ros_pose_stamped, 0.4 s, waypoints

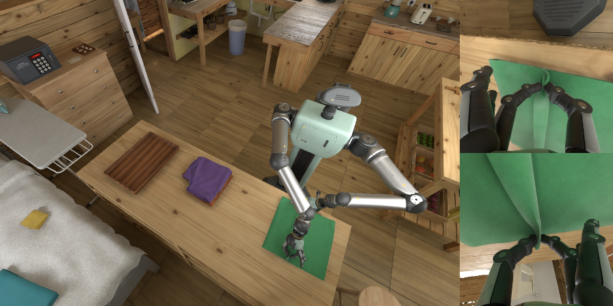R 683 136 34, 46 8 -89, -3 100 8, 0, tips 0 -6 145, 23 85 142, 0 12 146, -23 78 145. L 381 110 38, -1 -43 -90, 1 90 -43, 1, tips 0 21 144, 23 -78 145, 0 3 144, -23 -78 145. Base. Camera 1088 -38 1312, -53 -29 -80, -50 87 2
right_pose: {position: {x: 0.6827, y: 0.1356, z: 0.0343}, orientation: {x: -0.004, y: 0.971, z: 0.041, w: 0.235}}
right_gripper: {position: 0.0000}
right_thumb: {thumb_x: 0.0000, thumb_y: -0.0059, thumb_z: 0.1448}
right_index: {index_x: 0.0230, index_y: 0.0851, index_z: 0.1425}
right_middle: {middle_x: 0.0000, middle_y: 0.0115, middle_z: 0.1459}
right_ring: {ring_x: -0.0230, ring_y: 0.0782, ring_z: 0.1452}
left_pose: {position: {x: 0.3815, y: 0.1102, z: 0.0376}, orientation: {x: -0.007, y: -0.976, z: 0.218, w: 0.002}}
left_gripper: {position: 0.0008}
left_thumb: {thumb_x: 0.0000, thumb_y: 0.0214, thumb_z: 0.1436}
left_index: {index_x: 0.0230, index_y: -0.0779, index_z: 0.1453}
left_middle: {middle_x: 0.0000, middle_y: 0.0029, middle_z: 0.1440}
left_ring: {ring_x: -0.0230, ring_y: -0.0781, ring_z: 0.1452}
base: {forward: 0.0000, left: 0.0000, turn_left: 0.000}

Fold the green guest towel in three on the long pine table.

right_pose: {position: {x: 0.6830, y: 0.1314, z: 0.0382}, orientation: {x: -0.004, y: 0.971, z: 0.041, w: 0.235}}
right_thumb: {thumb_x: 0.0000, thumb_y: 0.0156, thumb_z: 0.1324}
right_index: {index_x: 0.0230, index_y: 0.0891, index_z: 0.1396}
right_middle: {middle_x: 0.0000, middle_y: -0.0207, middle_z: 0.1277}
right_ring: {ring_x: -0.0230, ring_y: 0.0779, ring_z: 0.1453}
left_pose: {position: {x: 0.3815, y: 0.1062, z: 0.0419}, orientation: {x: -0.007, y: -0.977, z: 0.214, w: 0.002}}
left_gripper: {position: 0.0000}
left_thumb: {thumb_x: 0.0000, thumb_y: 0.0031, thumb_z: 0.1361}
left_index: {index_x: 0.0230, index_y: -0.0775, index_z: 0.1455}
left_middle: {middle_x: 0.0000, middle_y: 0.0273, middle_z: 0.1262}
left_ring: {ring_x: -0.0230, ring_y: -0.0778, ring_z: 0.1453}
base: {forward: -0.0001, left: -0.0002, turn_left: 0.000}
